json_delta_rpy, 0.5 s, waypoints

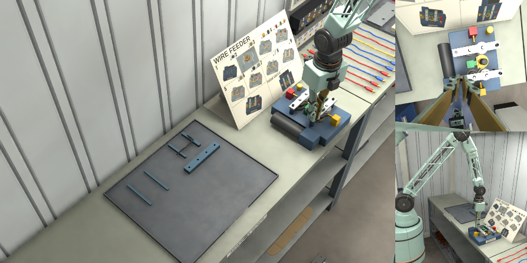R 610 -150 888, 0 0 -100, -32 -95 0, 8. Base. Camera 122 929 2099, 46 -46 -76, -73 -69 -3

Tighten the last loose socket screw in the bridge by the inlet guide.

{"arm": {"rotation": {"roll": 0.0, "pitch": 0.0, "yaw": -47.2}, "grip": 0.00}}
